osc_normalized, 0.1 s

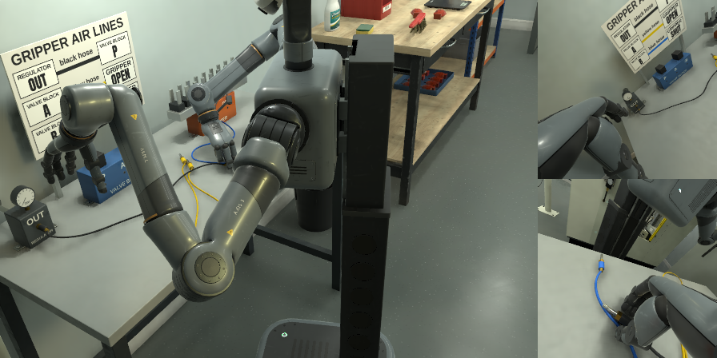R 317 -253 866, -8 -6 -100, -59 81 0, 25, tips 17 25 124, 25 67 125, 6 67 124, -13 40 67. L 456 299 1138, 0 0 -100, -91 42 0, 96, tips 17 13 122, 29 -106 123, 6 -107 125, -18 -107 121. Base. Camera -122 1115 1687, 19 -83 -53, -98 -19 -6

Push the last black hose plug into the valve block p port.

[0.000, 0.000, 0.000, 0.000, 0.000, 0.000, 0.46, 0.000, 0.000, 0.000, 0.000, 0.000, 0.000, 0.000, 0.000, 0.000, 0.000, 0.000, 0.000, 0.000, 0.000, 0.000, 0.000, 0.000, 0.000, -1.00, 0.000, 0.000, 0.000, 0.000, 0.000, 0.000, 0.000, 0.000, 0.000, 0.000, 0.000, 0.000, 0.000, 0.000, 0.000]
